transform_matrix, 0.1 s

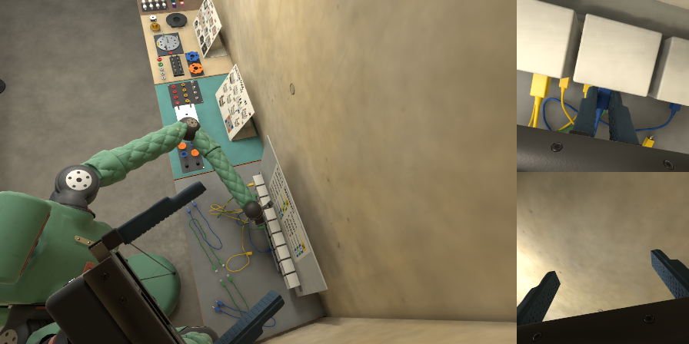R 637 -121 2210, 77 64 0, 59 -72 -36, 110. L 806 295 994, 32 10 -94, 29 -96 0, 15. Base. Camera 636 -172 2463, 9 45 -89, 100 -1 10
right matrix: 0.232 0.594 0.771 0.637 -0.279 -0.718 0.637 -0.121 0.932 -0.363 -0.001 2.210; gripper: 0.110
left matrix: 0.901 0.294 0.319 0.806 0.276 -0.956 0.100 0.295 0.334 -0.002 -0.943 0.994; gripper: 0.015
base: 0.000 0.000 0.000

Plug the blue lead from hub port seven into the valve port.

right matrix: 0.231 0.594 0.771 0.635 -0.279 -0.718 0.637 -0.121 0.932 -0.362 0.000 2.211
left matrix: 0.902 0.293 0.318 0.806 0.276 -0.956 0.098 0.295 0.333 -0.001 -0.943 0.994; gripper: 0.031
